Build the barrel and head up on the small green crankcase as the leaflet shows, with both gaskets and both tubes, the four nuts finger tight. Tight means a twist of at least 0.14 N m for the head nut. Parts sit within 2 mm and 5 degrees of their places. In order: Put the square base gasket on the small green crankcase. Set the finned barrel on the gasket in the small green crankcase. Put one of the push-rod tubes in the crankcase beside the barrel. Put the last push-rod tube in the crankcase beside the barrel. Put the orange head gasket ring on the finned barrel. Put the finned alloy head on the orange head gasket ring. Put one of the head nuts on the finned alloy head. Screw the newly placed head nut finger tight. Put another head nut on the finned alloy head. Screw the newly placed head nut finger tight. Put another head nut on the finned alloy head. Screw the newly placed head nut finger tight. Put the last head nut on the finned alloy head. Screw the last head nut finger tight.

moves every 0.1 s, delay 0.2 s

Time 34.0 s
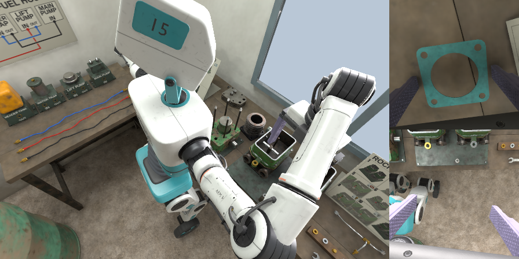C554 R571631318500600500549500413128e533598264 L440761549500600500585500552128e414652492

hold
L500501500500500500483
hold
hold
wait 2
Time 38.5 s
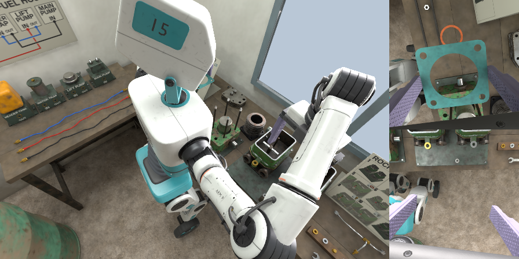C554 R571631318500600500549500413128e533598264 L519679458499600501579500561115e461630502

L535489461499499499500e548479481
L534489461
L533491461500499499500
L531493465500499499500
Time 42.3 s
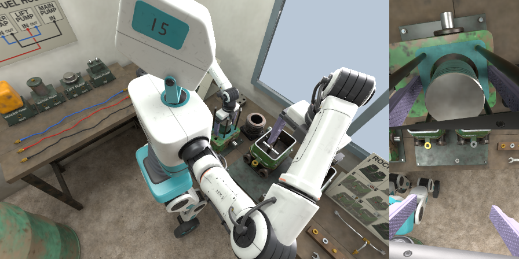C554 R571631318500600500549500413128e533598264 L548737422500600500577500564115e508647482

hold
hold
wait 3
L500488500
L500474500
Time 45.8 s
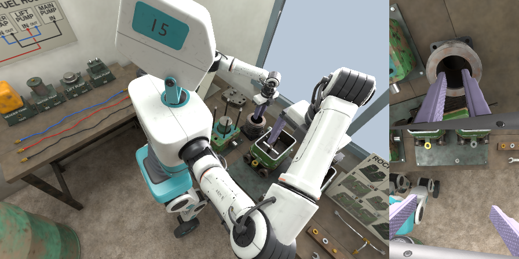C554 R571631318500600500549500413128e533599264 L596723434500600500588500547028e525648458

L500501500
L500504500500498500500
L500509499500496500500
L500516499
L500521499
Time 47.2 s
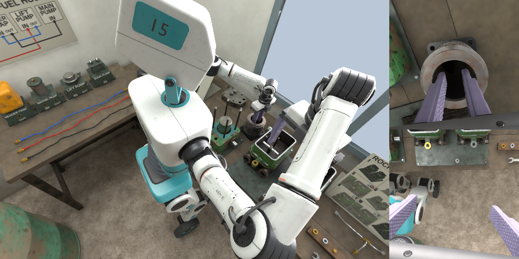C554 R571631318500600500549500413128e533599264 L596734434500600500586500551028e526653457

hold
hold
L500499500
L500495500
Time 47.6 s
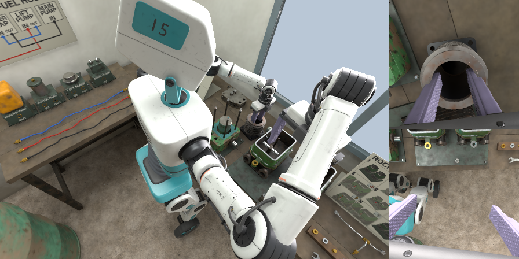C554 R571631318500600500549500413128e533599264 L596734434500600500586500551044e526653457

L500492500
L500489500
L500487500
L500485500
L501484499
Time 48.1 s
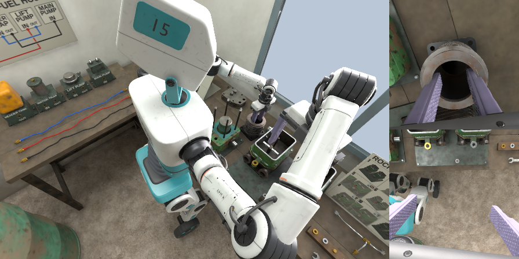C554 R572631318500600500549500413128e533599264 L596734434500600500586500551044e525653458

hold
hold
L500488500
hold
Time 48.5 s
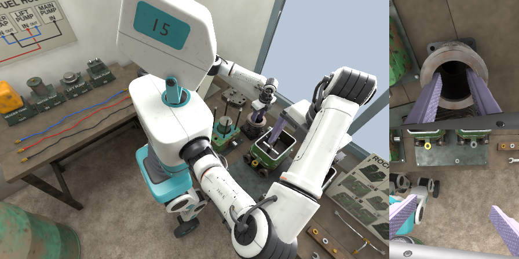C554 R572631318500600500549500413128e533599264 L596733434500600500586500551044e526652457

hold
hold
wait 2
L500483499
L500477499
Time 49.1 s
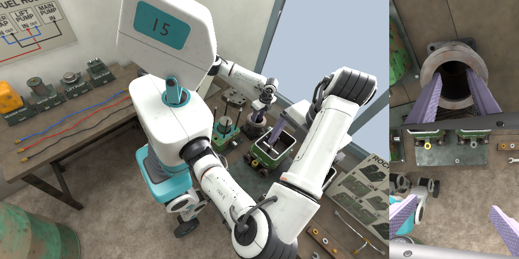C554 R572631319500600500549500413128e533599264 L596733434500600500586500551044e526652457

L500468500
L500462500
L501455500500499499500
L501448499500498499500
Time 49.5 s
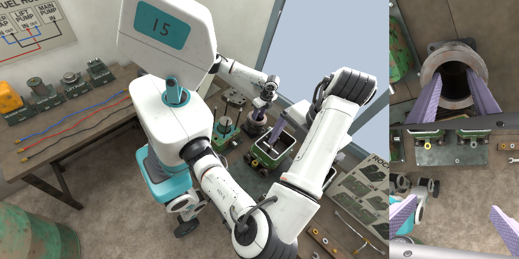C554 R572631319500600500549500413128e533599264 L596724434499600500586501551044e525648458

L501441500500498499500
L500436499500498499500
L500434499500498499500
L500434499500498499500
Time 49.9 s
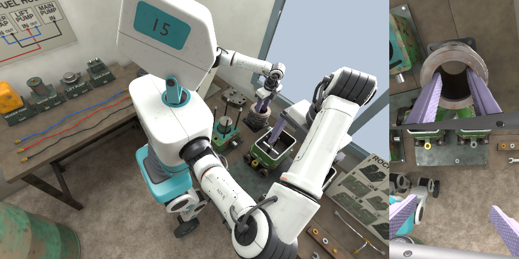C554 R572631319500600500549500413128e533599264 L596706434499600500584501554044e525639458

L500434499500498498500
L498434499501498498500
L494434499501498498500
L488436498500498499500
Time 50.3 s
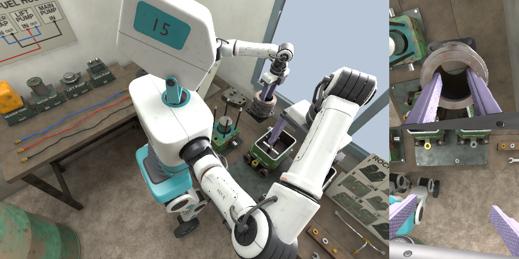C554 R572631319500600500549500413128e533599264 L596683434499600500583501556044e525628453

L479440496500498499500
L470445494501498499500e480467512
L460455493501498498500e473466524
L452464493500498499500e467468528
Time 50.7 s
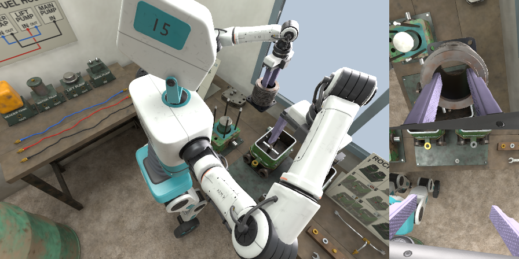C554 R572631319500600500549500413128e533598264 L588662432499600500581501559044e520616454

L448476492500498500500e464471526
L450482492500498500500e466476522
L454487492500498500500
L459488493
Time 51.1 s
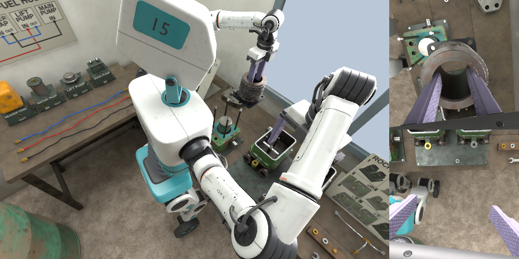C554 R572631318500600500549500413128e533599264 L564655429500600500579500561044e505605467

L466490494500499500500
L471492494499498500500
L477494495
L482495495
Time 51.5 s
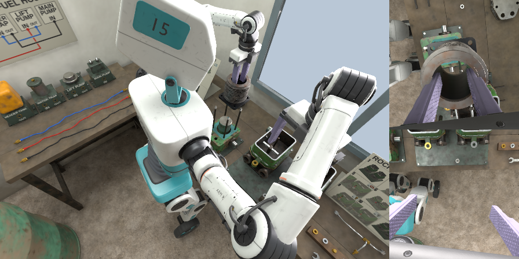C554 R572631318500600500549500413128e533599264 L551656427499600500578500563044e496604475

L489496497
L494496498
L498494499
hold
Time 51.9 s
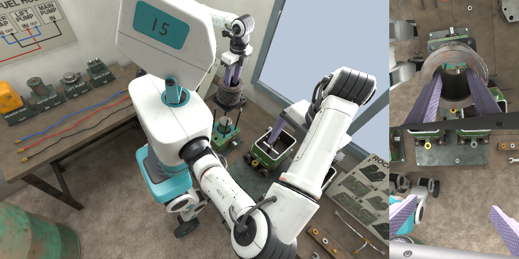C554 R572631318500600500549500413128e533599264 L546658426500600500577501563044e493604478

L499490498
hold
hold
hold
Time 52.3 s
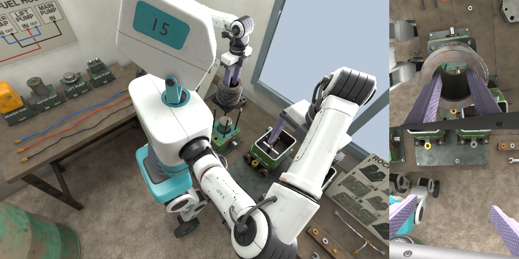C554 R572631318500600500549500413128e533599264 L546659426499600500577501563044e493604478

hold
hold
hold
hold
hold
hold
L499490499
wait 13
L501493496
L503496494
L505500492
L505502491
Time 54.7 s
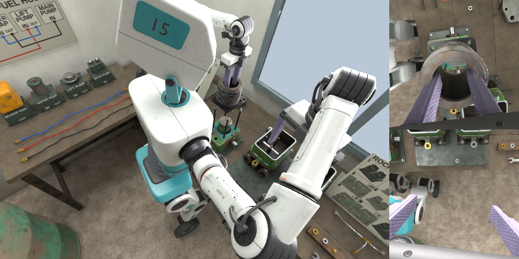C554 R572631319500600500549500413128e533599264 L547660425499600500577501563044e494605477

L502503493
L500503496e500498498
L499502500
L499501500
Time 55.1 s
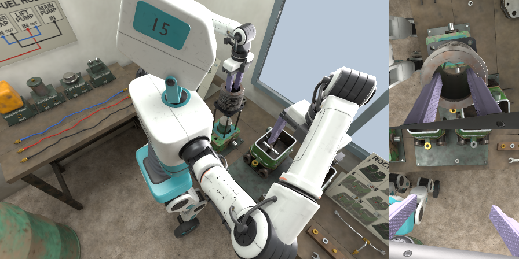C554 R572631318500600500549500413128e533599264 L548665422500600500577501563044e497606476

L499503499
L499506499
L498511499
L498516499
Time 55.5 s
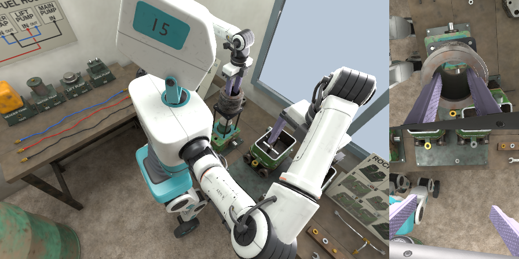C554 R572631318500600500549500413128e533599264 L548671422500600500577500563044e497608478

L499519499
L499519499
L499516499
L499512499
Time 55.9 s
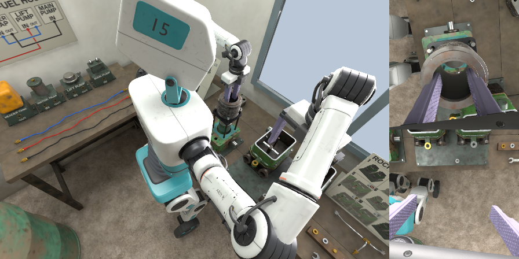C554 R572631318500600500549500413128e533599264 L548683422500600500577500563044e499613480

L499508499
L498506499
L498508499e501500499
L499512500
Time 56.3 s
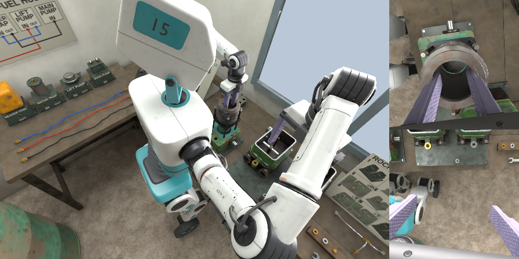C554 R572631318500600500549500413128e533599264 L548692422500600500577500563044e501617480

L499516499
L499517499
L499514499
L499509499
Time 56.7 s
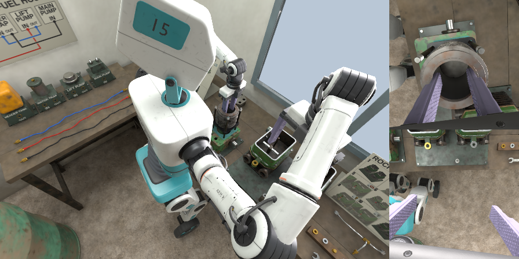C554 R572631318500600500549500413128e533599264 L548703422500600500577500563044e503621481

L499505499
L499502499
L499500499
L499500500
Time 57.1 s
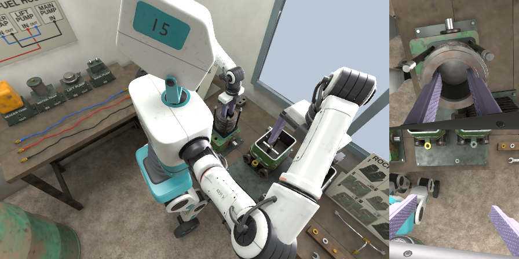C554 R572631318500600500549500413128e533599264 L548709422500600500577500563044e504624481

L499499500
L500501500
hold
hold
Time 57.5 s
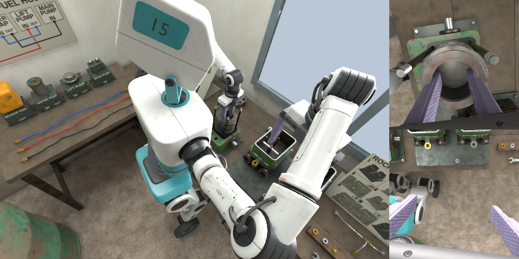C554 R571631318500600500549500413128e533599264 L548712422500600500577500563044e505625481

hold
L499501500500500500488
hold
hold
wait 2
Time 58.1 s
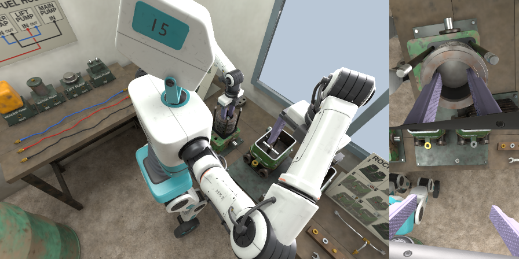C554 R571631318500600500549500413128e533599264 L548712422500600500577500563044e505625481

hold
hold
hold
hold
hold
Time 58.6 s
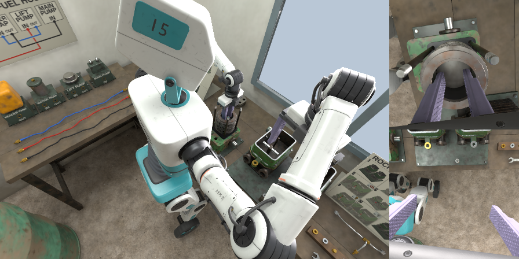C554 R571631318500600500549500413128e533599264 L548712422500600500577500563032e505625481

L500489500
L500476500
L501463501500501500500
L500455501500503501500e491479498
L496452505500505501500e486477500
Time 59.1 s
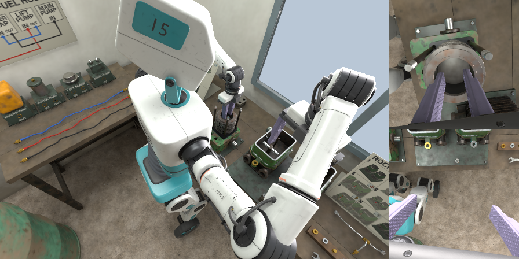C554 R571631318500600500549500413128e533599264 L548703423500600500578500563032e503621481

L491453512501505500510
L484462524501505500500
L478473534500506500500
L474486541500506501500
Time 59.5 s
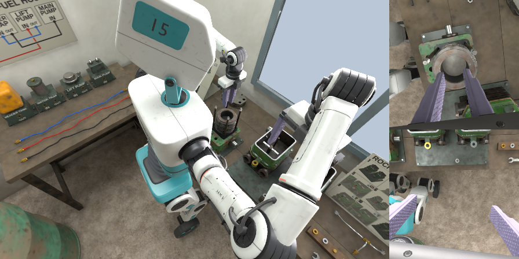C554 R571631318500600500549500413128e533599264 L544683428501600500582499557032e494613484

L472496544500505501500
L471504544500505501500e455514523
L471509544501505501500
L472512543501505501500
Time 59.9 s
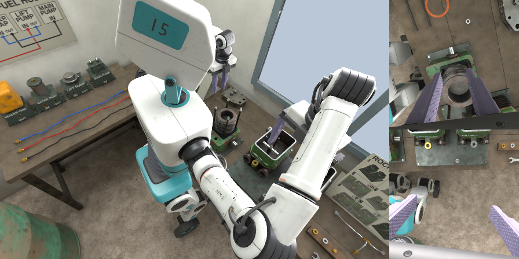C554 R571631318500600500549500413128e533599264 L533680447500600499587500550042e475618495

L472514542500505501500
L472516542500506500500
L473517542501506500500
L473518541501505501500e457520502
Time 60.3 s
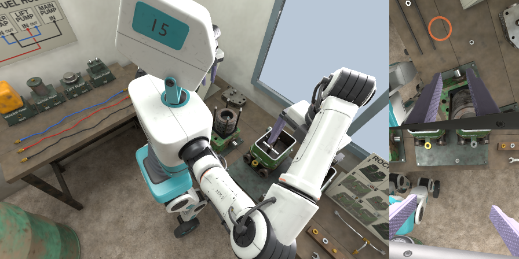C554 R571631318500600500549500413128e533599264 L520686465501600499591500542042e454629502

L473518541501505501500
L474518541501505500500
L473520541501505500500
L473520541501505501500
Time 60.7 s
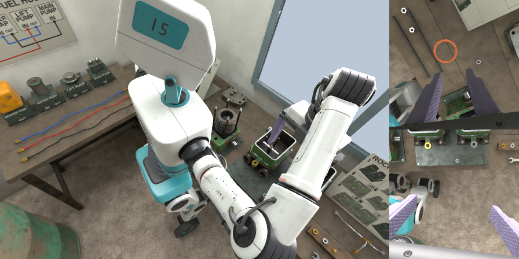C554 R571631318500600500549500413128e533599264 L508694483501600499594500535042e436638501

L474519541501505501500
L474520541501506500500
L474521540501506500500
L474521540501505500500
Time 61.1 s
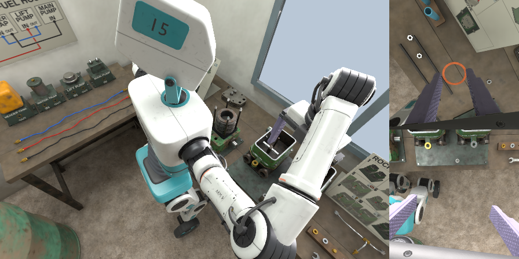C554 R571631318500600500549500413128e533599264 L497703501500600500596500527042e422646497

L475521538501505501500
L478520533500505501500
L482518528501504500500
L488515520501503500500
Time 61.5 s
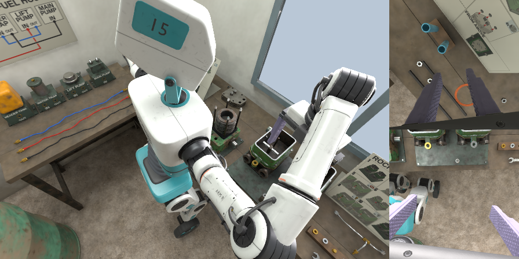C554 R571631318500600500549500413128e533599264 L486712518500600499598501519042e415649493

L493512512
L497507505
hold
hold
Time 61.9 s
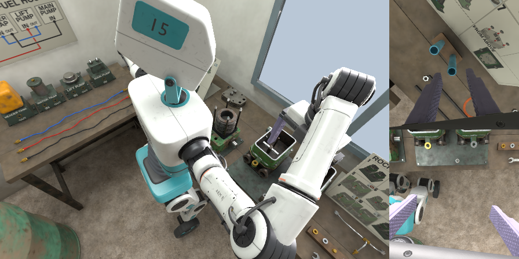C554 R571631318500600500549500413128e533599264 L482717524500600500599500517042e414650493

hold
L498508500
L497517501e497504497
L498521501e498504498
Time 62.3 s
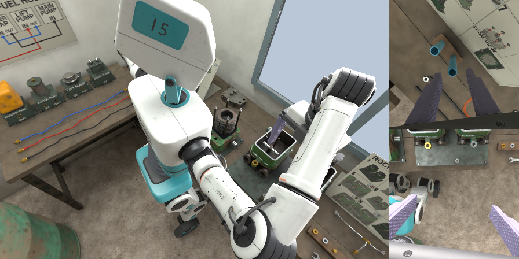C554 R571631318500600500549500413128e533598264 L482720524499600500599501517042e414650492

L500519501
L500511500
hold
hold
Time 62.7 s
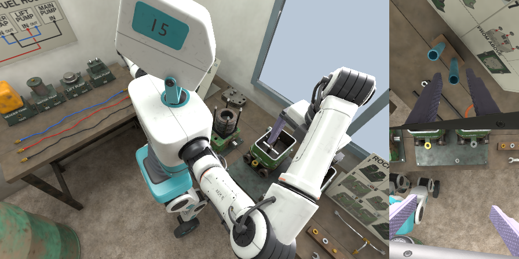C554 R571631318500600500549500413128e533599264 L481726524499600500599501517042e414651493

L500500500
L500500500500500499460
L500500500500500500460
L500500500500500500460
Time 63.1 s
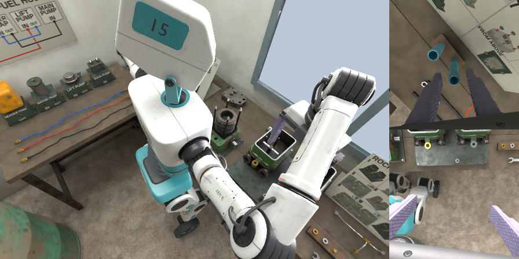C554 R571631318500600500549500413128e533599264 L481726524500600500599500517042e413651492

L500500500500500500472
hold
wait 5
L500489500
L501476500
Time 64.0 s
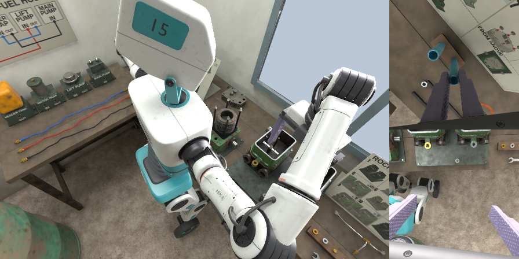C554 R571631318500600500549500413128e533599264 L481726524500600500599500517017e413651492

L503464498500501500500
L505458494500502500500
L512457485500503500500
L520459477500504500500
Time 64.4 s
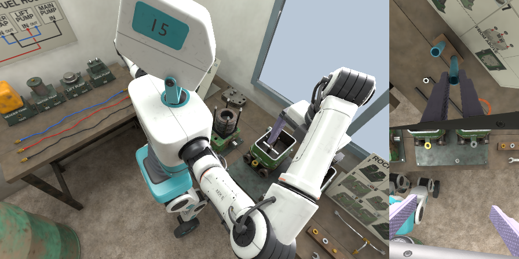C554 R571631318500600500549500413128e533599264 L482715523500600500599500516017e414650492

L525463471500505501500
L527465469500505501500
L527467467499505500500
L527468466499504499500e524484509
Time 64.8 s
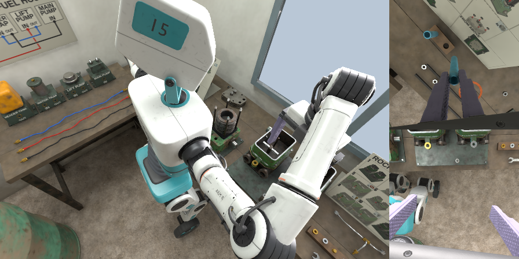C554 R571631318500600500549500413128e533599264 L492696511499600501600501509017e421646496

L527469465500504499500e526479508
L526469465500505500500
L525470464499505500500
L525470463499504500500
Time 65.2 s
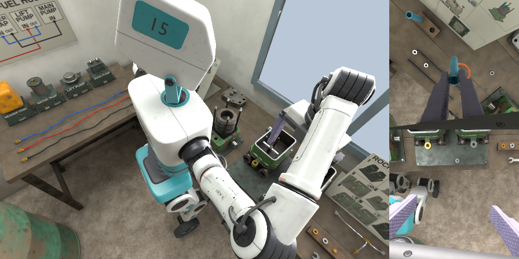C554 R571631318500600500549500413128e533598264 L502683498500600501600500503017e433638500

L523470462499504500500
L522470461500505500500
L521471459500505499500e531472495
L519472459499505499500
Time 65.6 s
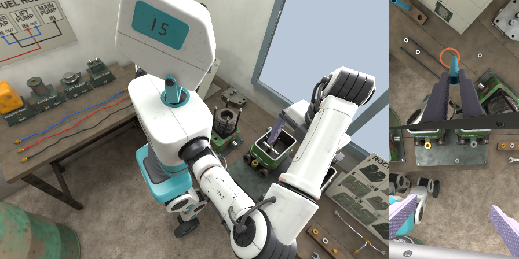C554 R571631318500600500549500413128e533598264 L513670481499600500600501496017e448628501

L517472458499504500500
L516472457500504500500
L515473456500505500500
L513474455499505499500e524468479
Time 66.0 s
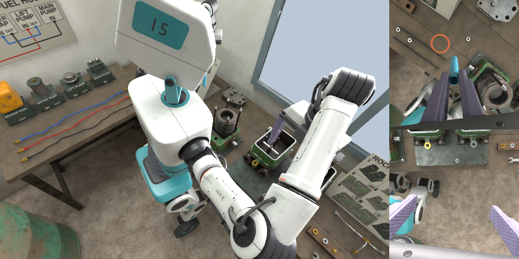C554 R571631318500600500549500413128e533598264 L522656461499600501599501488017e462615497

L512476454499505499500e519465475
L511478453500504499500e521469473
L509481451500504500500e524475473
L508484450499505500500e525478472
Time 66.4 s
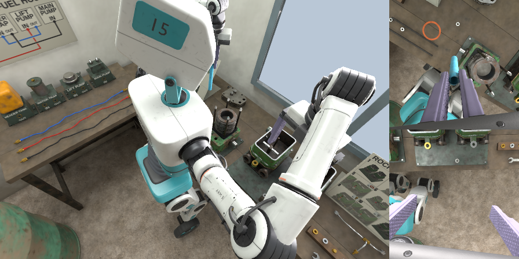C554 R571631318500600500549500413128e533598264 L526647443500600500598500482017e473602486

L508491448499505500500e524482472
L507500449499505500500e524486472
L505517457500505499500
L503534469500504499500
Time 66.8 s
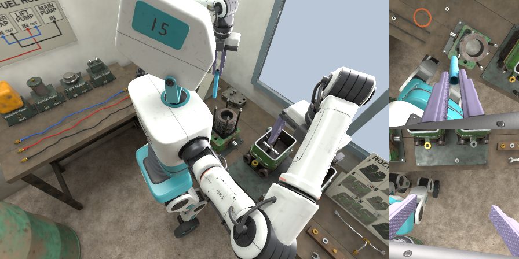C554 R571631318500600500549500413128e533599264 L530642421499600500597501475017e484593473

L502546484499504500500
L501552496499505500500
L500554500499505500500
L499553500499504500500
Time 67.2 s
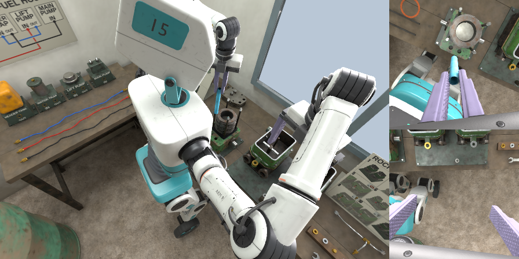C554 R571631318500600500549500413128e533599264 L531657409500600501595500468017e491597472

L500553500500504500500
L500552501500505500500
L500546501500504500500
L499539500500503500500e511514501
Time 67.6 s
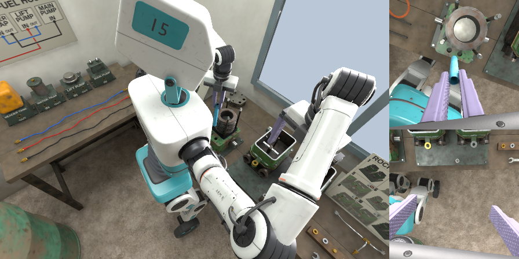C554 R571631318500600500549500413128e533599264 L531681409500600500593500462017e498606476

L499530500500503500500e509509499
L500520500500502500500
L500510500
L500503500
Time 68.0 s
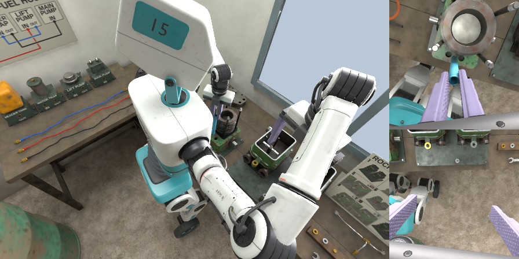C554 R571631318500600500549500413128e533598264 L531697409500600500590500457017e502611476

hold
hold
L504500495
L509501491
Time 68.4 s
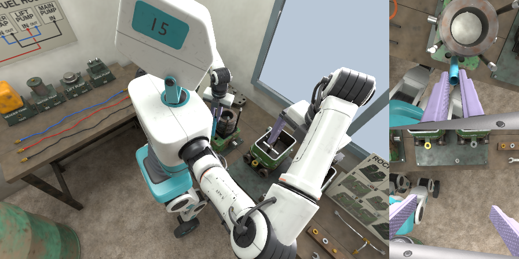C554 R571631318500600500549500413128e533598264 L531699409500600500590500457017e503612476

L510503490
L507504492
L503506496
L501508499
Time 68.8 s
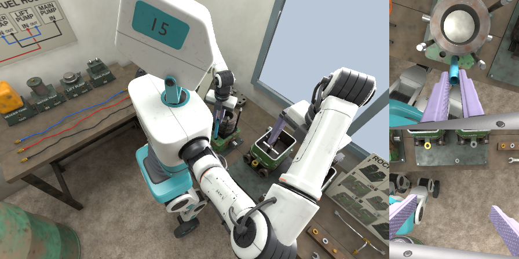C554 R571631318500600500549500413128e533598264 L535700405500600500590500457017e507613472

L500510500
L500511500
L500513500
L500512500
